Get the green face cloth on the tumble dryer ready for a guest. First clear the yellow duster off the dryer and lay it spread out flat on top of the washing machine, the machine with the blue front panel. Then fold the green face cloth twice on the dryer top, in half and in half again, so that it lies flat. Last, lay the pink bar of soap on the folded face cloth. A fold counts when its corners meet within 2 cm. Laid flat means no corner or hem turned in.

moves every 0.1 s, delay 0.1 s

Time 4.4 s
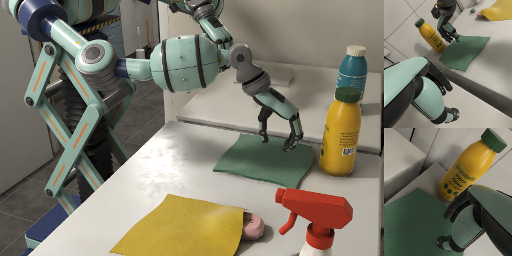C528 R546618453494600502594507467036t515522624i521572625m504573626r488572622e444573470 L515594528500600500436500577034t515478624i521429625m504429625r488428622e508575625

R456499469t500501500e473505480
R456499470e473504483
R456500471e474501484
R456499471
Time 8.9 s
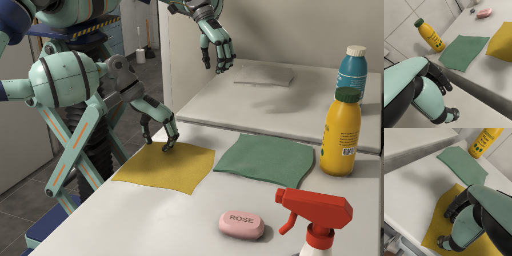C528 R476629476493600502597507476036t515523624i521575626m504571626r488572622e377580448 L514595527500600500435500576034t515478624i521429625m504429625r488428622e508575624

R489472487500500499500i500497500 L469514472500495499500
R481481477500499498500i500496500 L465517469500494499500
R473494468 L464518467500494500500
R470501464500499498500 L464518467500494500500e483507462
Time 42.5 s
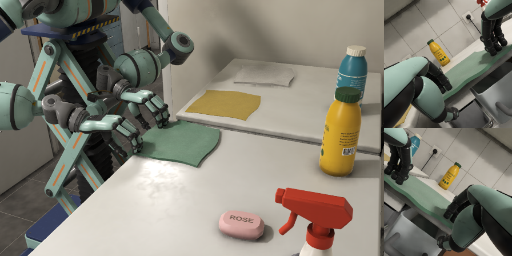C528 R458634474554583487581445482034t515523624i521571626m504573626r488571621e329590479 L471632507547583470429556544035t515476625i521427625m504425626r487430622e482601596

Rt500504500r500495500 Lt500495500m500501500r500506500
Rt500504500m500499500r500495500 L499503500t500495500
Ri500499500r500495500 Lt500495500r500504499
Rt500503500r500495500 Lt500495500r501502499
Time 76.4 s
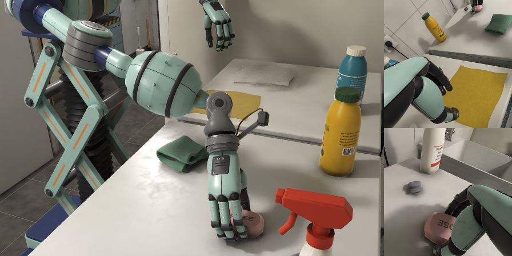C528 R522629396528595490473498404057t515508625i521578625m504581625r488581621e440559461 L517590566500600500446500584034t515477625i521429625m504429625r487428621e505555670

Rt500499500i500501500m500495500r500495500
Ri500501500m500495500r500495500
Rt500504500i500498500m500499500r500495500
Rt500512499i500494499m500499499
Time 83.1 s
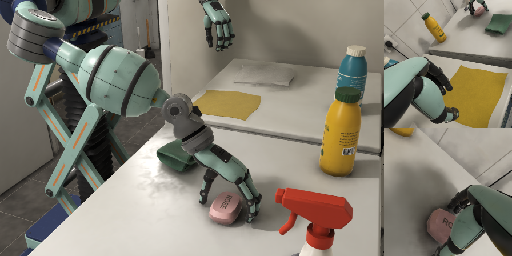C528 R515629410497600493592500460088t515495625i521599625m504598625r487599622e419550447 L517590566500600500446500584034t515477625i521429625m504429625r487428621e505554670

hold
R496497502t500501499i500496500m500497500r500498500
R495496501t500504499i500493500m500494500r500495500
R495497501
Rt500506500i500493500m500494500r500495500
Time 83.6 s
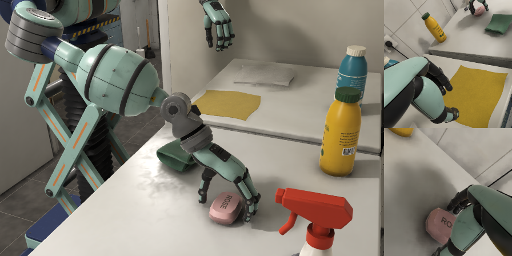C528 R515629409497600493592500460081t515498624i521593625m504594625r487596622e418550447 L517590566500600500446500584034t515477625i521429625m504429625r487428621e505554670

Rt500507500i500493500m500495500r500495500
Rt500507500i500493500m500495500r500495500
Rt500506500i500494500m500495500r500495500
Rt500506500i500494500m500495500r500495500
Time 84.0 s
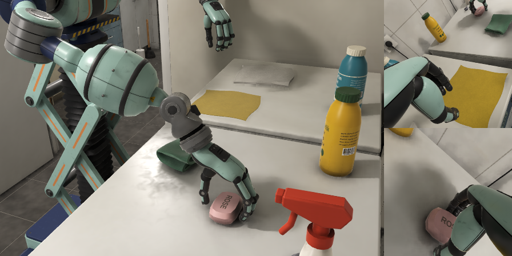C528 R515629409497600493592500460067t515505624i521585625m504588625r488590622e418550446 L517590566500600500446500584034t515477625i521429625m504429625r487428621e505554670

Rt500506500i500494500m500495500r500495500
Rt500506500i500494500m500495500r500495500
Rt500505500i500495500m500495500r500495500
Rt500500501i500500501m500495500r500495500
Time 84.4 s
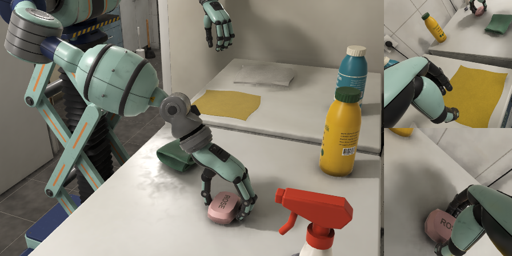C528 R515629409497600493592500460055t515511624i521580625m504582625r488584622e418550446 L517590566500600500446500584034t515477625i521429625m504429625r487428621e505554670

Rm500495500r500495500
Rt500501500m501500500r500495500
R497498503t501509499i500495499m501500500r500495500
Rt501516498i500492498m500498499
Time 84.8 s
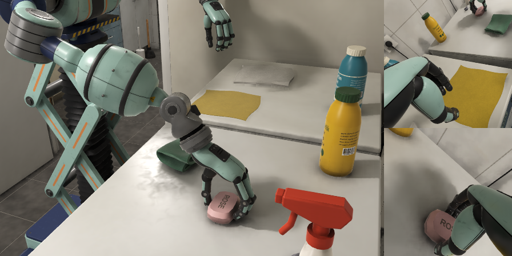C528 R515629409497600493592500460055t515510625i521580626m504580625r488578622e418550446 L517590566500600500446500584034t515477625i521429625m504429625r487428621e505554670

Rt501519497i500490498m500495499
R497497502
R497492502t500519498i500489499m500494500
R498485502t500518498m500495499
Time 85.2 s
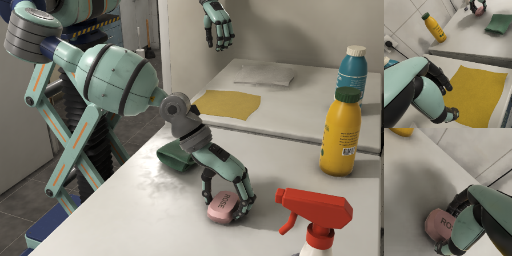C528 R514629410496600493592500460051t516513624i521579625m504579625r487578622e418550446 L517590566500600500446500584034t515477625i521429625m504429625r487428621e505554670

R497481502
R496481504r500497499
R495479507
R494479509e506491502
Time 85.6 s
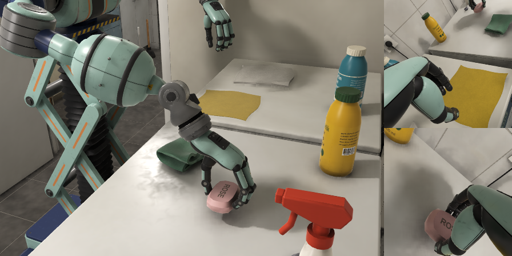C528 R514622410497600493592500460051t515513624i521579625m504579625r487577622e416547445 L517590566500600500446500584034t515477625i521429625m504429625r487428621e505554670

R493480508
R494483508
R495490505
R497496503
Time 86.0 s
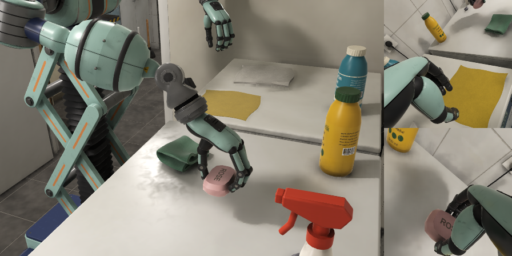C528 R513614413497600493592500460051t515513624i521578625m504579625r487577621e412542444 L517590566500600500446500584034t515477625i521429625m504429625r487428621e505555670

hold
Rt499519497
hold
R497498502
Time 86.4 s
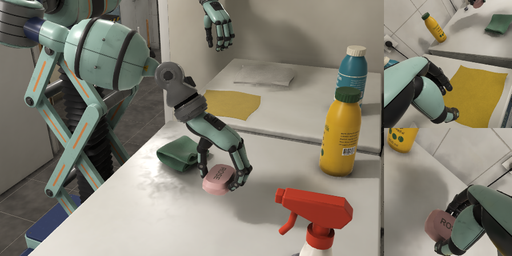C528 R513614413497600493592500460051t515513624i521578625m504579625r487578621e412541444 L517590566500600500446500584034t515477625i521429625m504429625r487428621e505555670

R495498507500501500500
R492497514499503500500
R488497525499504500500
R484496536500506500500
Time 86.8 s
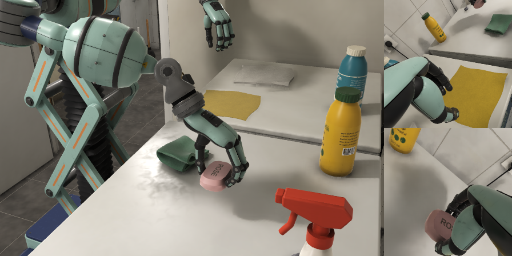C528 R511614417497600492591500458051t515513624i521578625m504579625r487578621e410541443 L517590566500600500446500584034t515477625i521429625m504429625r487428621e505555670

R481495542500507500500
R480496544500507500500
R480496545500507500500
R480496546500508501500e508496502
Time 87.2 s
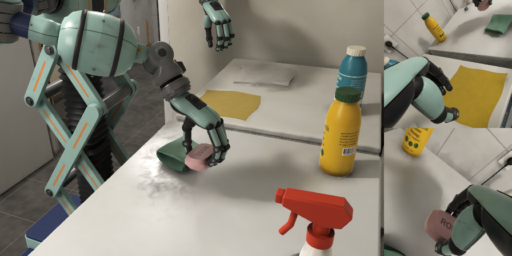C528 R503613435496600493586499449051t515513624i521578625m504579625r487578621e403539441 L517590566500600500446500584034t515477625i521429625m504429625r487428621e505555670

R482497541500508501500
R484498538500507500500
R485502533500505500500
R487505528
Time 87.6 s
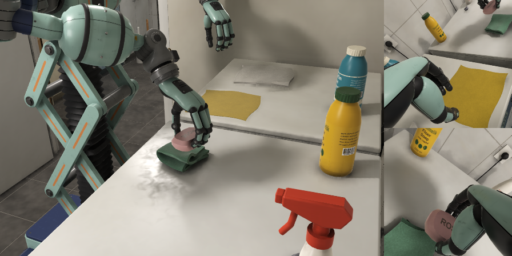C528 R496612452496600493580499440051t515513624i521578625m504579625r487578621e402538441 L517590566500600500446500584034t515477625i521429625m504429625r487428621e505555670

R489509523
R491512519501500501500
R493514514
R496514508
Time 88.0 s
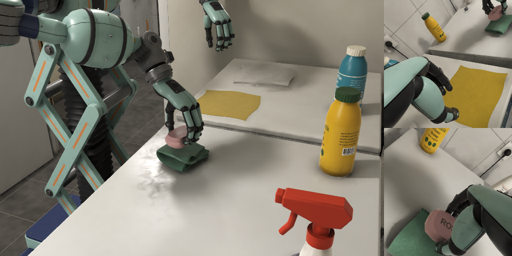C528 R492616461495600493579500439051t515513624i521578625m504579625r487578621e403540442 L517590566500600500446500584034t515477625i521429625m504429625r487428621e505555670

R498514503
R499513501e513504503
R498510501e513503503
hold
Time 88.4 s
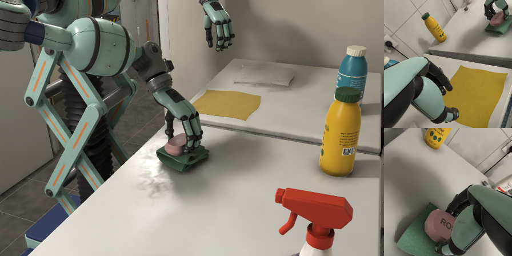C528 R492623462495600494579500439051t515513624i521578625m504579625r487578621e406542442 L517590566500600500446500584034t515477625i521429625m504429625r487428621e505555670

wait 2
Rt499514498i499492499m500496499r501498500
R499500500t500505500i500497500m500499500r500499500
Rt500499500i500501500m500501500r500501500
hold
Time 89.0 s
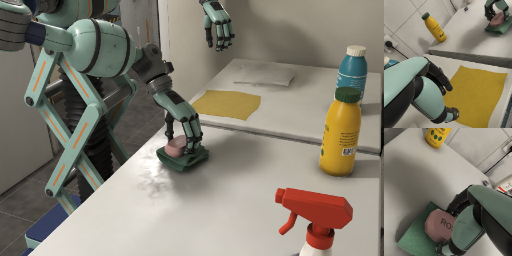C528 R492623462495600493579500439052t514512624i521579625m504579625r488578622e406542442 L517590566500600500446500584034t515477625i521429625m504429625r487428621e505555670

Ri500501500m500501500r500501500
Rt500499500i500501500m500501500r500501500
Rt500497500i500503500m500503500r500503500
Rt500495500i500506500m500506500r500508500
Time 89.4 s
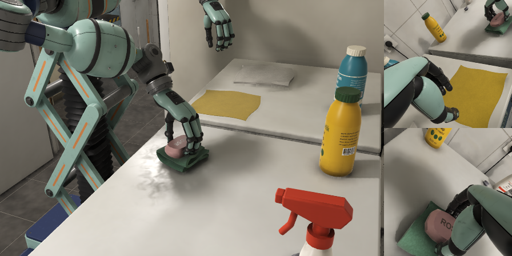C528 R492623462495600493579500439055t514511624i521580625m504581625r487579621e406542442 L517590566500600500446500584034t515477625i521429625m504429625r487428621e505555670

Rt500496500m500505500
Rt500499500
R498498501
R498491501
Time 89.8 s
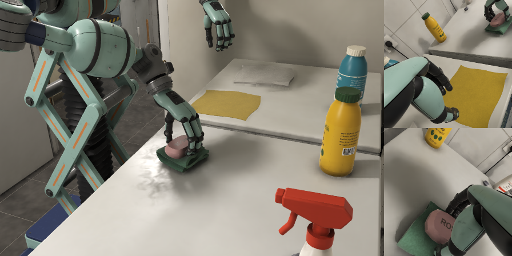C528 R492623462495600493579500439065t514506624i521586625m504586625r487587621e406542442 L517590566500600500446500584034t515477625i521429625m504429625r487428621e505555670

R498483500
R498477500
R496475500
R493474498
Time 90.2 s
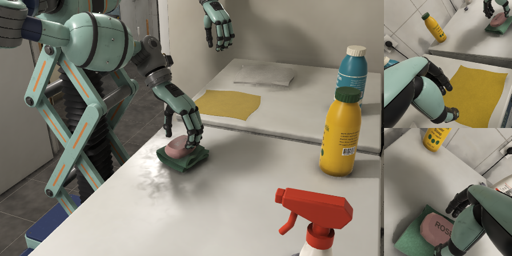C528 R492617462495600493579500439064t514507624i521586625m504586625r487587621e404540442 L517590566500600500446500584034t515477625i521429625m504429625r487428621e505555670

R489475497500499499500e492490499
R483473494501498499500
R476471491502498499500
R470468489503497498500
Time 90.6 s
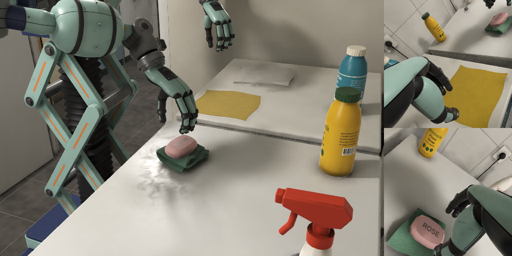C528 R488607460496600494580500440064t514507624i521586625m504586625r487587621e396536440 L517590566500600500446500584034t515477625i521429625m504429625r487428621e505555670

R468468488503497498500
R469468488503497499500
R472470489502497499500
R478477492502498499500
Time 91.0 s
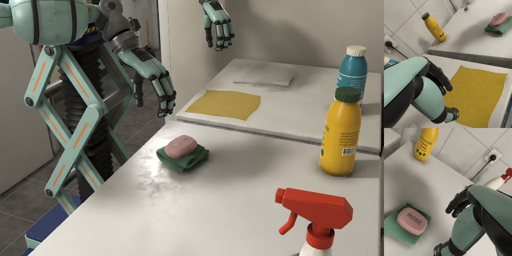C528 R476593455499600498583500444064t514507624i521586625m504586625r487587621e376537440 L517590566500600500446500584034t515477625i521429625m504429625r487428621e505555670

R485485495
R492492497
hold
hold
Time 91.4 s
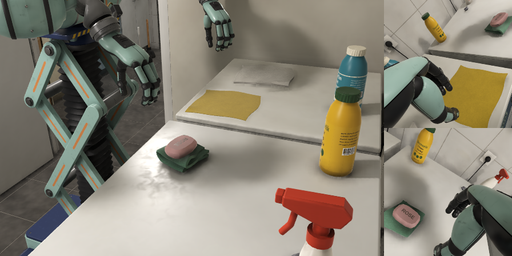C528 R469586452500600500584500445064t514507624i521586625m504586625r487587621e366540441 L517590566500600500446500584034t515477625i521429625m504429625r487428621e505555670

hold
R498499501
hold
hold
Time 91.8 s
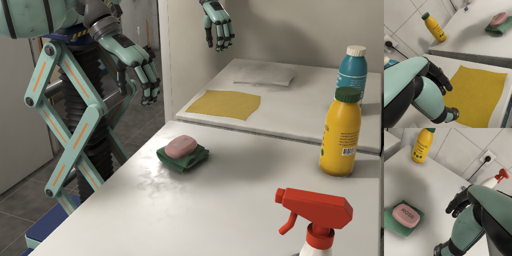C528 R469586452500600500584500445064t514507624i521586625m504586625r487587621e366540441 L517590566500600500446500584034t515477625i521429625m504429625r487428621e505555670

hold
hold
hold
hold
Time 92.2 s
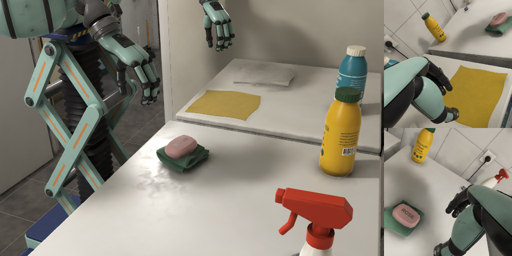C528 R469586452500600500584500445064t514507624i521586625m504586625r487587621e366540441 L517590566500600500446500584034t515477625i521429625m504429625r487428621e505555670

hold
hold
hold
hold
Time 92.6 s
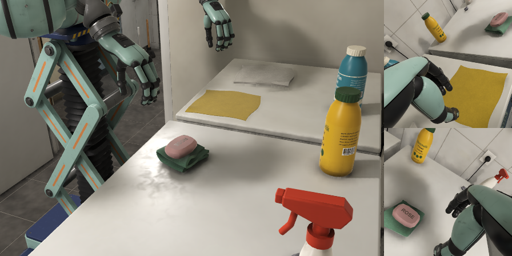C528 R469586452500600500584500445064t514507624i521586625m504586625r487587621e366540441 L517590566500600500446500584034t515477625i521429625m504429625r487428621e505555670

done
